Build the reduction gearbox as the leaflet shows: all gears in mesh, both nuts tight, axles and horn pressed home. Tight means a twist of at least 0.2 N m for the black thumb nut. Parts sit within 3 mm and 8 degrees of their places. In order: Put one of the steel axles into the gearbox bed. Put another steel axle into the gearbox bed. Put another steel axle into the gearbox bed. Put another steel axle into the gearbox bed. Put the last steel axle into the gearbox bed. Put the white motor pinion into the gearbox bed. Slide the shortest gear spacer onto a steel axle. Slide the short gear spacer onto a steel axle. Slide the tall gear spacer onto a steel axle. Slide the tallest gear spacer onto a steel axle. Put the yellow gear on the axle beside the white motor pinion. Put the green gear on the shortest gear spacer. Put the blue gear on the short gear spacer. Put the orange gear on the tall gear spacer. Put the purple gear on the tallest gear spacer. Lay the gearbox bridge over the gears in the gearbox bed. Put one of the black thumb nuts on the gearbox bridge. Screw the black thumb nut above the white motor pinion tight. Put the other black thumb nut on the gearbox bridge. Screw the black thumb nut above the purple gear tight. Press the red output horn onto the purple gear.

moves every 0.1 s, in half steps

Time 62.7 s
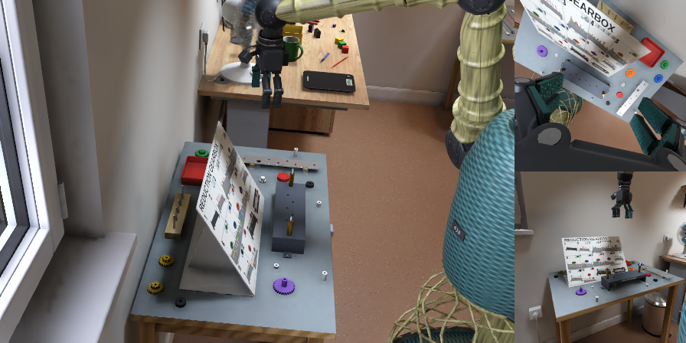C533 R518681621499600500479500598112e627590584

R500500500500500500460
R501496498500498500460
R501490498500496500460
R500488494500486500460
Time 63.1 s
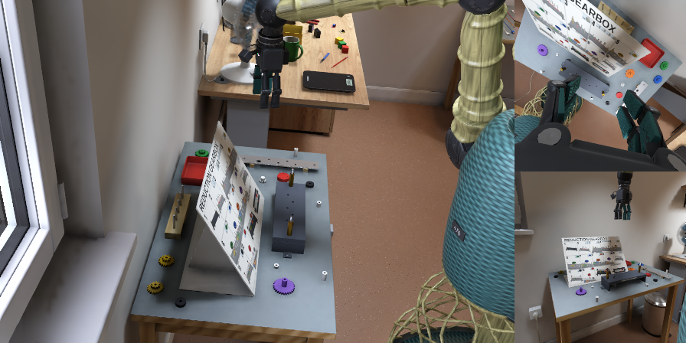C533 R518680620499600500476500597064e628590584

R496488487500472500460
R479498473500452500468
R455514453500430500500e470498545
R433528443500426500500e444508542
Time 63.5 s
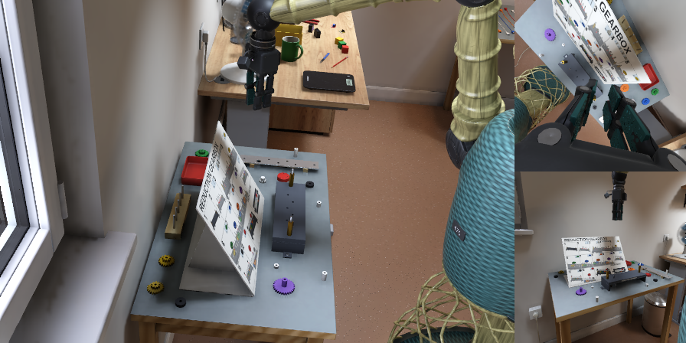C533 R511681613500600501439499579022e625588591

R418534443500434500500e427518536
R415536446498444501500e419526531
R414540449498452501500e417534523
R414544451498458501500e415540515
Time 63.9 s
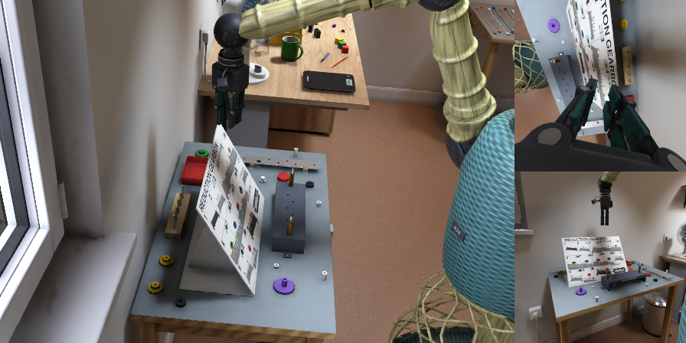C533 R492689601501600500412500547022e608594598

R415548453499462502500
R415552454499466502500
R418556458499468502500
R421566461499472502500
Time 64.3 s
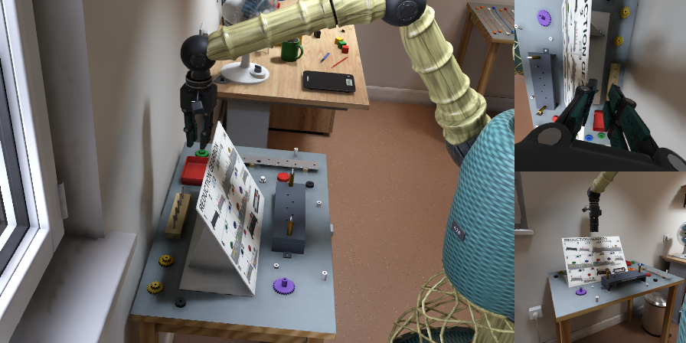C533 R473701592501600500403501523022e589605600

R429574465501476502500
R445576471500482500500e438556489
R463574480499488502500e453546489
R480558489499494502500
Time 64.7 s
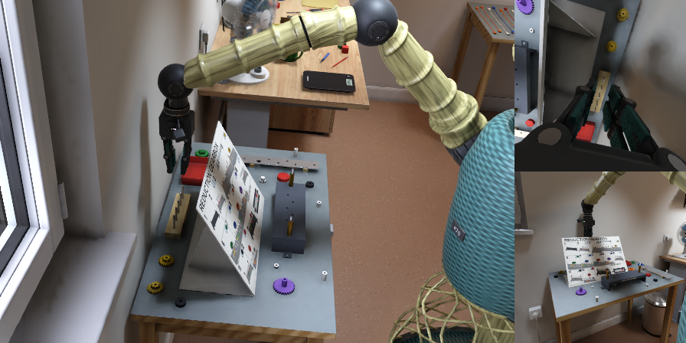C533 R462717586501600500401501510022e575618598

R493536496
R499518498
hold
hold
R500502500
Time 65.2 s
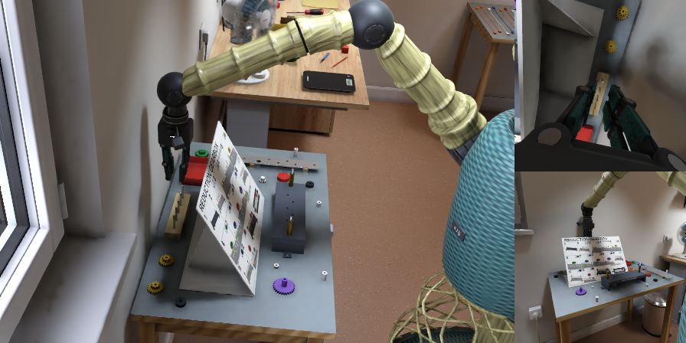C533 R462721586500600500401500510022e573620598

R500510500
R500520500
R498540501
R496562501
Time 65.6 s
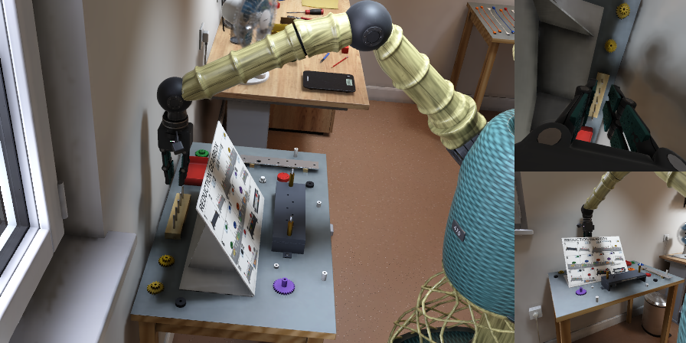C533 R461725586500600500401500510022e571622598

R494582502
R492590502
R490582503e469538493
R490568503
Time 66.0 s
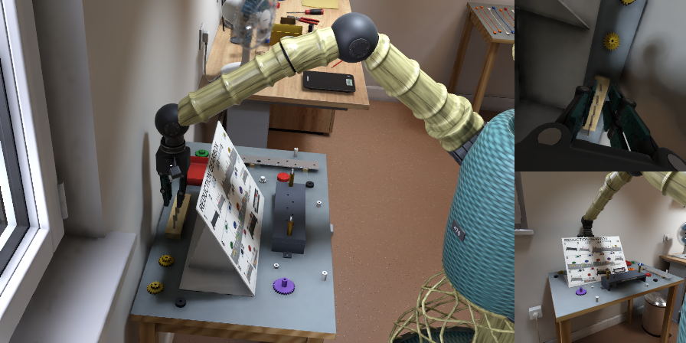C533 R460744587501600500401501510022e565630598

R492546500
R496526499
R498510501
hold
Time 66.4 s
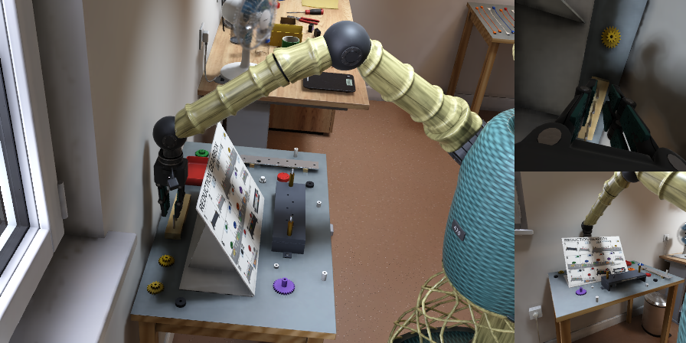C533 R458751587500600500401500510022e562634597

hold
hold
hold
R501516498
R501532496
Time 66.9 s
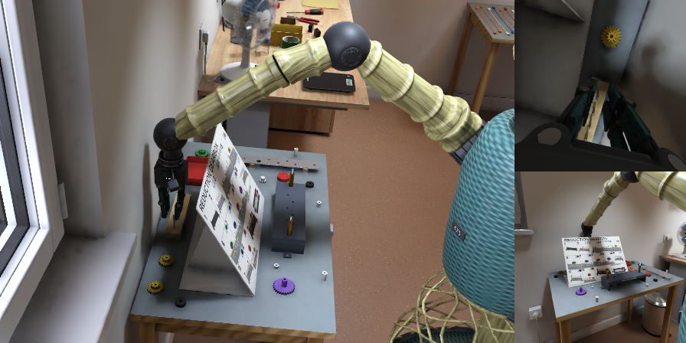C533 R458754587500600500401500510022e561634597

R501538496
R499530498
R502526499
R502526499
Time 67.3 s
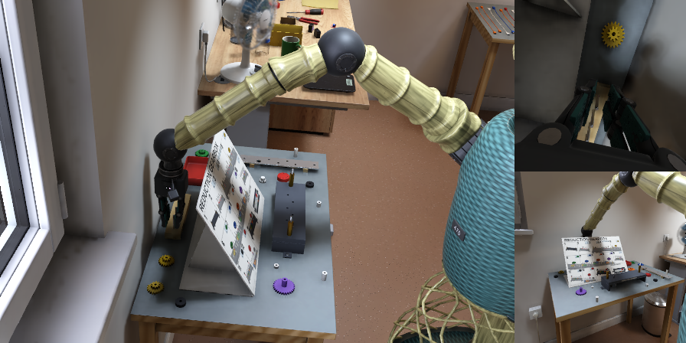C533 R458761586500600500401500510022e559638597

R500524500
R500518500
hold
hold
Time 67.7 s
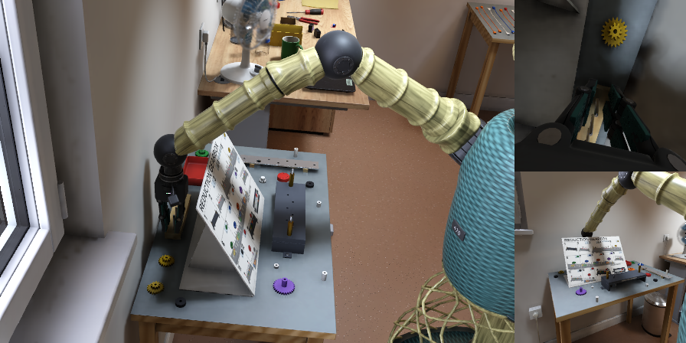C533 R458764586500600500401500510022e558640597

R500500500500500500478
R500500500
hold
hold
hold
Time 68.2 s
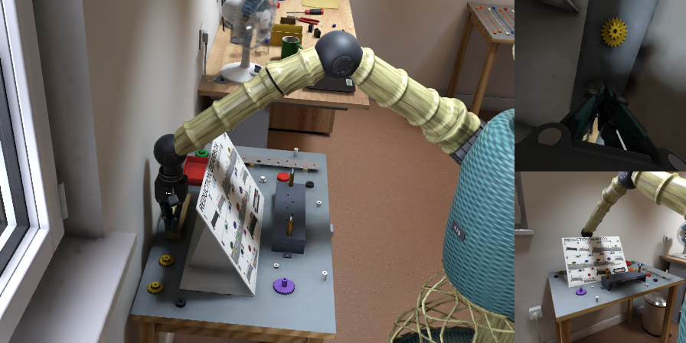C533 R458764586500600500401500510005e558640597

hold
R500486500
R500470500
R502444499e520474496
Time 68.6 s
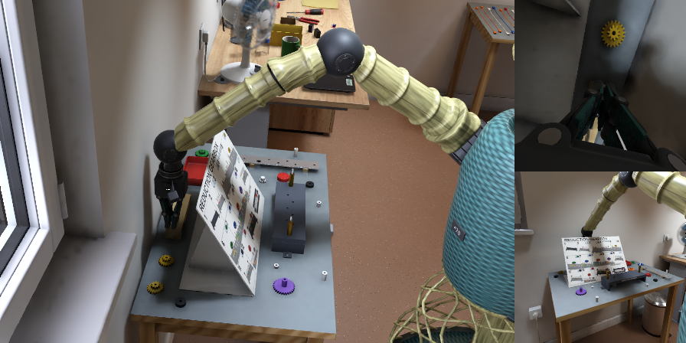C533 R458761586500600500401500510005e558638597

R502422499
R502402499
R504394501500502500500
R506392500500504500500
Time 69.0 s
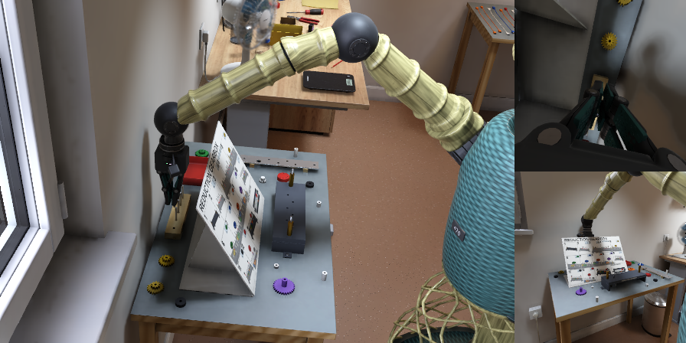C533 R459738586499600500401499511005e566629598

R509392502500506500500e537456497
R513392502502508499500
R519394501501510498500
R525396501499512498500
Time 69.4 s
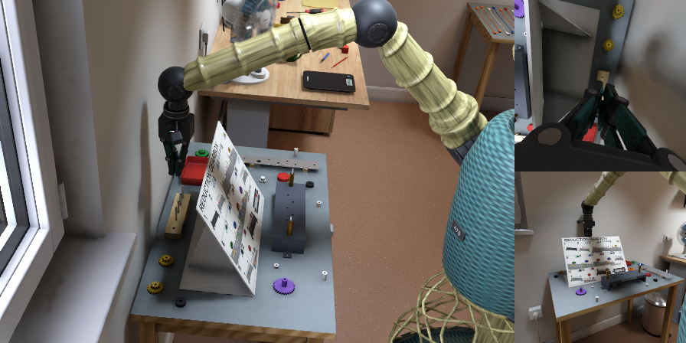C533 R463714587500600500402500518005e575618597

R532398503500516500500
R543402506500522500500e557452489
R557410508499528498500
R569430508501534498500
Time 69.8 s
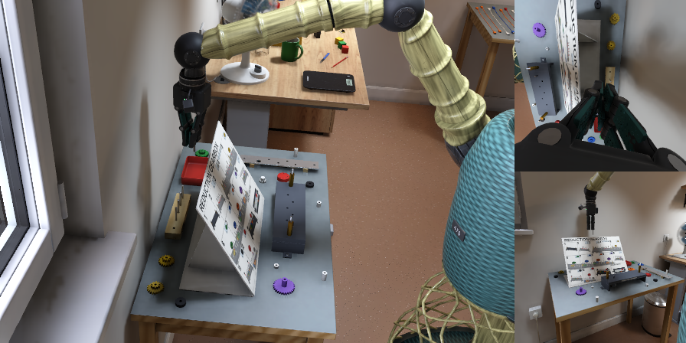C533 R473694588499600500407499536005e588607596

R583452511501542498500
R593480512501548498500
R600506514502550499500e585464456
R600532514499550498500e579474449
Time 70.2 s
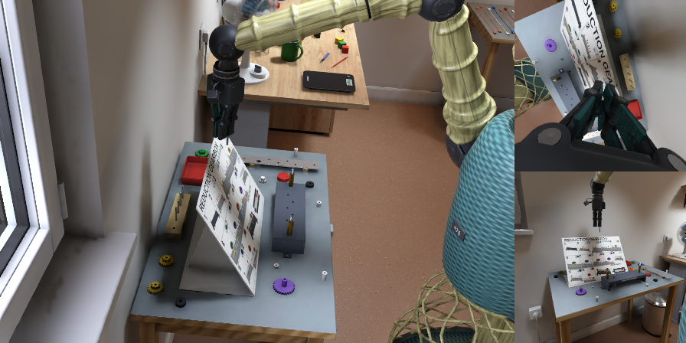C533 R494691591499600500425499567005e606597589

R596546513499548498500
R589558513501544498500e555484473
R585566512501542498500e543484491
R581572511501540498500e535484504
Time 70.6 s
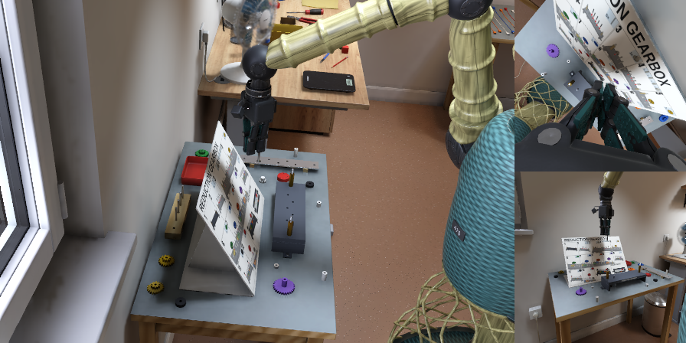C533 R514705593500600500452500588005e619593583

R578576510502538499500e527488506
R574580509500536500500e518494497
R567580509500534500500e506496507
R557576508500528500500e496498507
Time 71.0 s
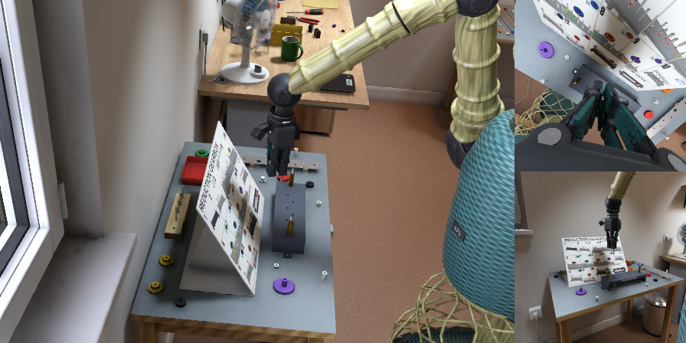C533 R529723595499600500477500597005e623591584

R548568506499522498500e492506494
R530546503499514498500e491508490
R513524500502506499500e492504494
Re496500499
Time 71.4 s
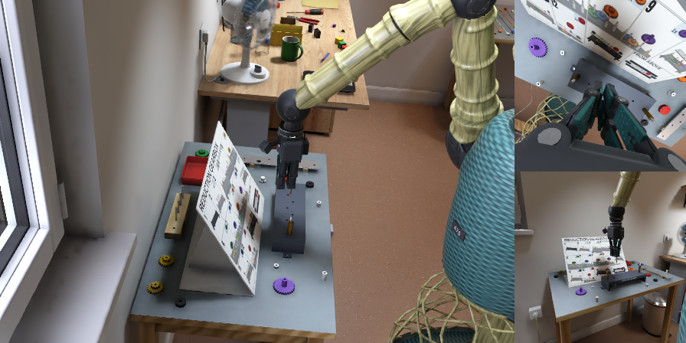C533 R534732596500600500486500599005e621592583

R500502500500500500500
hold
hold
R500512500
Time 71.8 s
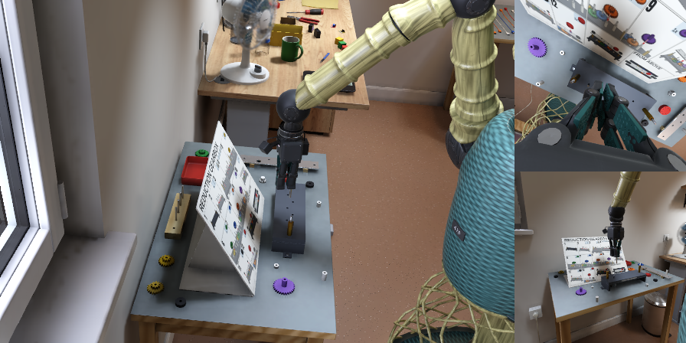C533 R534732596500600500486500599005e621592583

R500528500
R501548502
R501560502
R502552501
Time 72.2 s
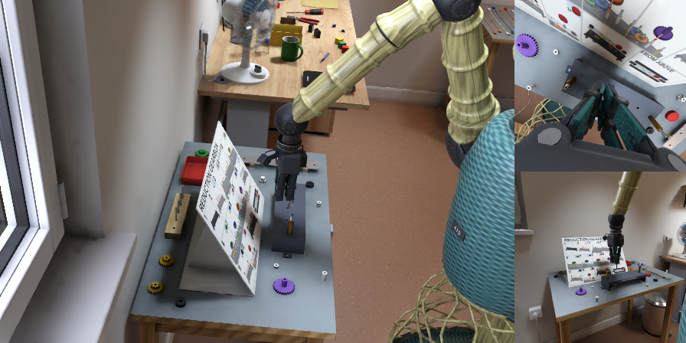C533 R534743596501600500486500599005e614595584

R501534502
R500514500
hold
hold
R502500499
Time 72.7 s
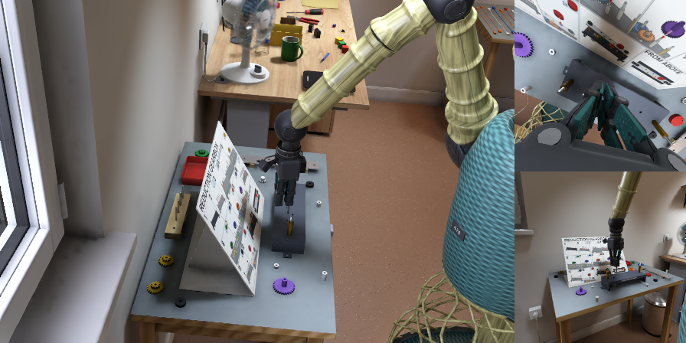C533 R534746596500600500486500599005e610596585

hold
R500506500
R500516500e488508495
R500522500e484510496
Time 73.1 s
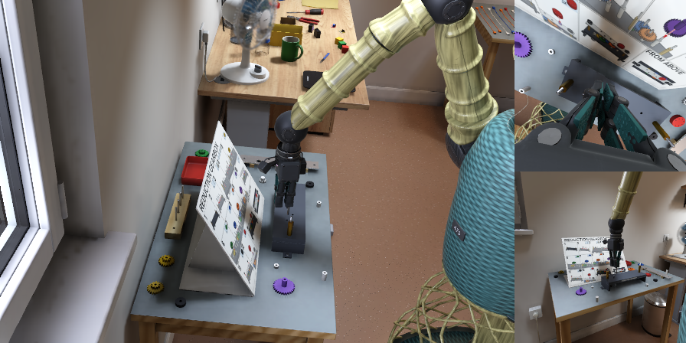C533 R534747596500600500486500599005e609597584

R500520500e485508500
R500514500500504500500e489506499
R500510500500510500500e494506493
R501506502500516500500e497506489
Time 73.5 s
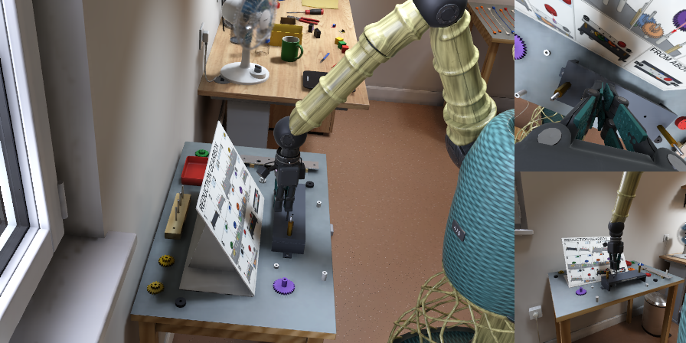C533 R534751597500600500488500599005e606599584

R501504502500518500500
R501504502500520500500
R501506504500520500500
R501504502500514500500
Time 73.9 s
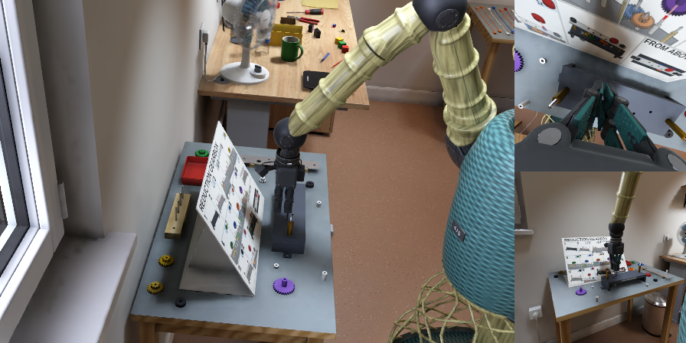C533 R534753597500600500504500600005e606600581

R500504500
R500504500
hold
hold
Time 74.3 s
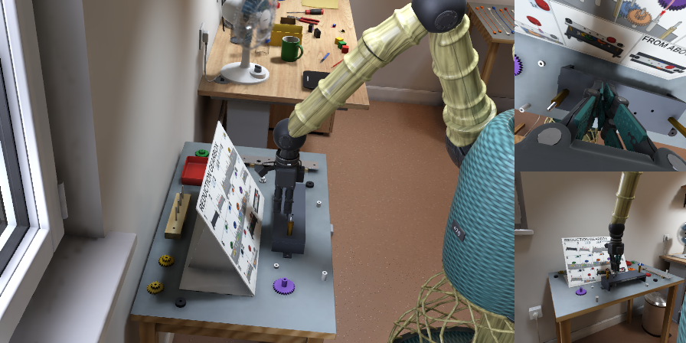C533 R534753597500600500507500600005e606601580

R500506500
R500514500
R500516500
R502512499
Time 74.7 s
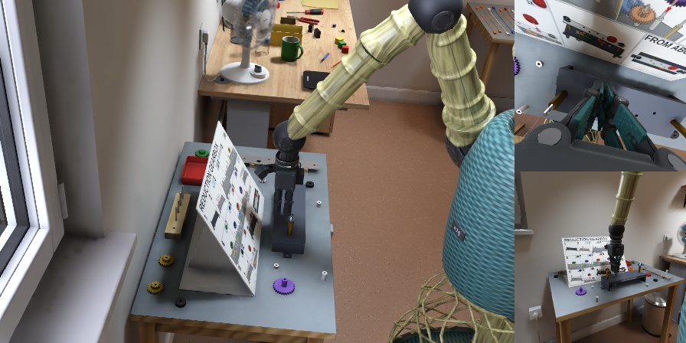C533 R534755597501600500507500600005e604601581

R502512501
R501514502
hold
R501512502501500502500
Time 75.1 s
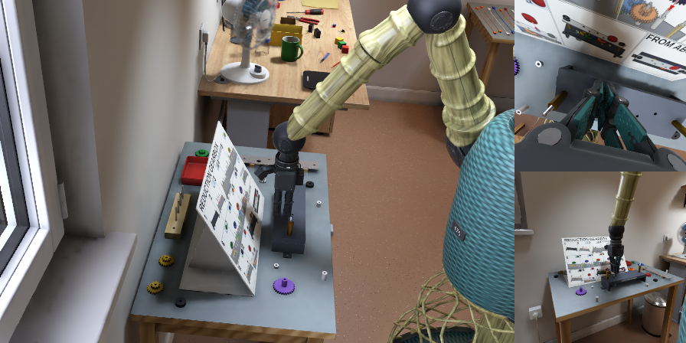C533 R534756597501600500507500600005e603602581

hold
hold
R501504502
R501496502
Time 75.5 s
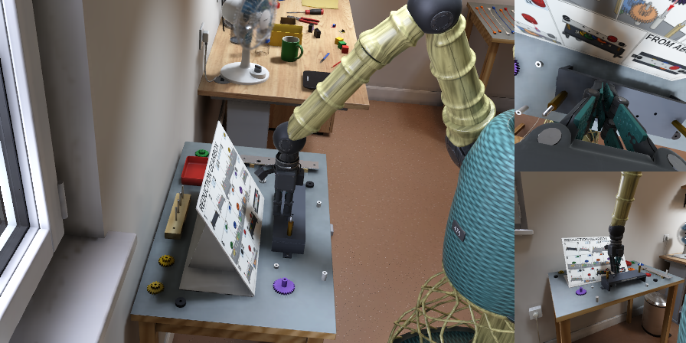C533 R534756597500600500507500600005e603602581

hold
hold
R501496502500500500512
hold
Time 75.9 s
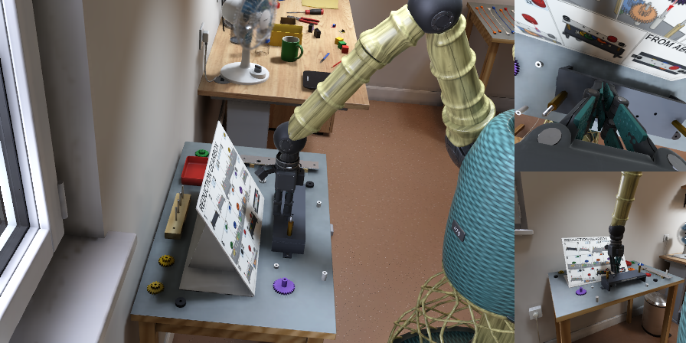C533 R534756597500600500507500600005e604601581

hold
hold
hold
hold
